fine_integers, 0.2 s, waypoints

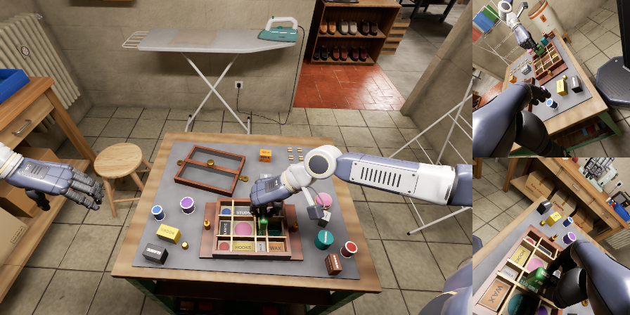R 415 -109 119, -1 -1 -100, 12 99 -1, 9, tips 15 30 124, 16 63 125, 7 45 63, -10 42 56, -22 41 51. L 430 364 211, 0 0 -100, 3 100 0, 96, tips 15 12 123, 21 -106 124, 4 -106 125, -13 -107 122, -28 -104 102. Base. Camera 113 -6 696, 67 -6 -74, -9 -100 0
41544,-10856,11863,-1871,-31279,86,918,1508,2982,12404,1561,6274,12519,655,4526,6263,-1000,4205,5613,-2178,4145,5134,42974,36417,21095,458,31402,-13,9600,1502,1198,12309,2109,-10566,12424,400,-10619,12530,-1254,-10690,12154,-2814,-10436,10222,0,0,0

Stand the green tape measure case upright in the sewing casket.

41424,-10619,10366,-1802,-31292,101,0,1602,4192,12030,1742,5049,12136,653,4528,6255,-1047,4157,5661,-2114,4065,5202,42984,36396,21116,456,31401,-8,9600,1501,1197,12309,2111,-10565,12424,400,-10619,12530,-1256,-10691,12154,-2816,-10436,10223,-2,-2,0
